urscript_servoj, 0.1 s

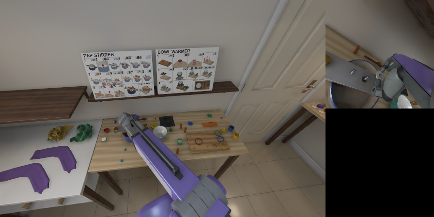R joints -13 82 76 -33 -56 55, 693 73 129, 2 -5 -100, 86 -51 4, 5, tips 18 29 104, 18 66 105, 6 33 73, -8 28 67, -17 31 59. Torso joints 708. Base. Camera 31 136 892, 66 -31 -69, -43 -90 0
servoj([-0.2292, 1.4227, 0.076, -0.5758, -0.9859, 0.9686])
rq_move(241)
set_thumb([0.018, 0.029, 0.104])
set_index([0.018, 0.066, 0.105])
set_middle([0.006, 0.033, 0.073])
set_ring([-0.008, 0.028, 0.067])
set_little([-0.017, 0.031, 0.059])
set_torso([0.708])
set_base([0.000, 0.000, 0.0000])

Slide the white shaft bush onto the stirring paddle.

servoj([-0.2637, 1.4090, 0.084, -0.5847, -0.9798, 0.9855])
rq_move(255)
set_thumb([0.018, 0.032, 0.103])
set_index([0.019, 0.062, 0.104])
set_middle([0.006, 0.032, 0.074])
set_ring([-0.008, 0.028, 0.066])
set_little([-0.016, 0.031, 0.061])
set_base([0.000, 0.000, 0.0003])
